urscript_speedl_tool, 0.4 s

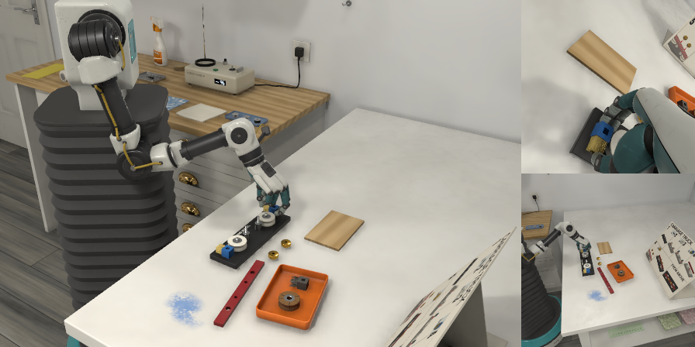R 34 780 1270, -7 100 7, 84 10 -53, 37, tips 14 19 124, 24 71 125, 6 71 126, -10 43 56, -22 42 51. Base. Camera 825, 0 47 88, 100 -1 0

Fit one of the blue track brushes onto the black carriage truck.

speedl(in_tool([0.001, 0.002, 0.011, 0.00, 0.00, 0.00]), a=5)
rq_move(196)
set_thumb([0.000, 0.000, 0.000])
set_index([0.000, 0.000, 0.000])
set_middle([0.000, 0.000, 0.000])
set_ring([0.000, 0.000, 0.000])
set_little([0.000, 0.000, 0.000])
set_base([0.000, 0.000, 0.000])
